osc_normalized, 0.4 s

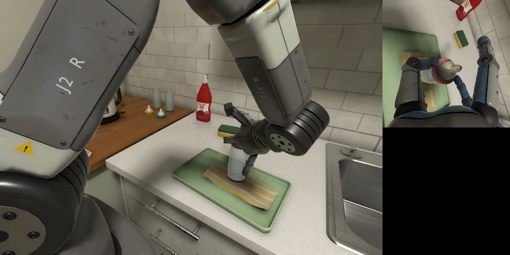R 435 -100 138, 65 51 -57, 62 -78 1, 45, tips 0 -29 123, 76 0 122, 0 30 123, -85 0 117. Camera -10 -222 384, 76 49 -43, 55 -84 2

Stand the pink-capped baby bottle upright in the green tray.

[0.000, -0.001, -0.003, 0.000, 0.000, 0.000, -0.14, 0.000, -0.197, 0.031, 0.049, 0.000, -0.024, 0.000, 0.233, 0.044, -0.024, 0.000, -0.018]
